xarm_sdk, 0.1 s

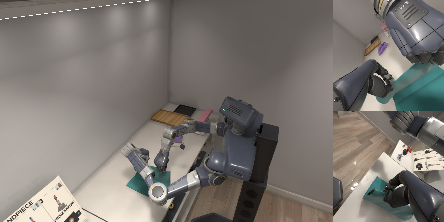R 399 151 154, 0 -9 -100, 4 100 -9, 2, tips 15 33 125, 24 51 126, 7 49 126, -10 43 56, -22 42 51. L 538 144 153, -1 -8 -100, 4 100 -8, 0, tips 14 -34 124, 24 -49 125, 7 -49 125, -10 -43 56, -22 -42 51. Base. Camera -35 1060 1179, 37 -78 -51, -90 -44 2
right.set_servo_cartesian([399.4, 151.1, 154.3, -174.9, 0.0, 177.9])
right.set_gripper_position(16)
right.move_thumb(14.8, 33.2, 125.2)
right.move_index(24.3, 50.7, 125.7)
right.move_middle(6.7, 49.3, 125.9)
right.move_ring(-9.9, 42.8, 55.6)
right.move_little(-22.1, 42.1, 50.7)
left.set_servo_cartesian([538.0, 143.9, 153.4, -175.2, -0.2, 177.7])
left.set_gripper_position(3)
left.move_thumb(13.7, -33.8, 124.4)
left.move_index(24.1, -48.8, 125.3)
left.move_middle(6.6, -49.4, 125.3)
left.move_ring(-10.2, -43.0, 56.0)
left.move_little(-21.7, -41.9, 51.1)
base.move(0.0, 0.0, 0.0)

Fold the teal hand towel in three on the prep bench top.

right.set_servo_cartesian([399.1, 154.6, 161.6, -174.9, 0.0, 177.9])
right.set_gripper_position(0)
right.move_thumb(16.5, 49.0, 120.3)
right.move_index(22.4, 44.4, 122.7)
right.move_middle(5.7, 42.1, 122.3)
right.move_ring(-10.0, 43.0, 55.3)
right.move_little(-21.6, 41.9, 51.2)
left.set_servo_cartesian([538.7, 147.1, 159.6, -175.1, -0.2, 177.7])
left.set_gripper_position(0)
left.move_thumb(16.3, -46.5, 120.6)
left.move_index(22.1, -43.0, 123.3)
left.move_middle(5.7, -43.6, 122.2)
left.move_ring(-10.3, -43.3, 55.9)
left.move_little(-21.0, -41.1, 51.4)
base.move(0.0, 0.1, 0.0)
